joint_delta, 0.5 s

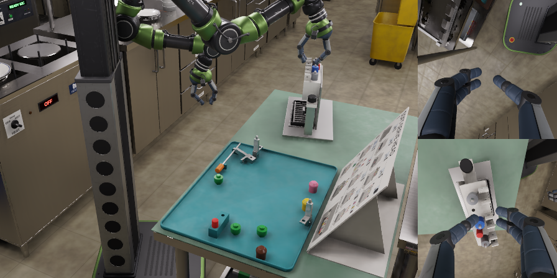R joints -30 35 77 -23 -89 -136, 625 56 1159, -12 5 -99, -94 31 13, 30, tips 0 -24 145, 12 23 146, -12 23 146. L joints 2 -27 109 0 -110 0, 249 228 910, 19 1 -98, -98 -4 -19, 20, tips 0 19 145, 12 -18 147, -12 -18 147. Torso joints 841. Base. Camera 260 -1524 1772, 0 86 -51, 100 0 0

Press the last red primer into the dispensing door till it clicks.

R578335743472407512501t500500500i500500500m500500500 L500501499500500501501t500500500i500500500m500500500 B500500500
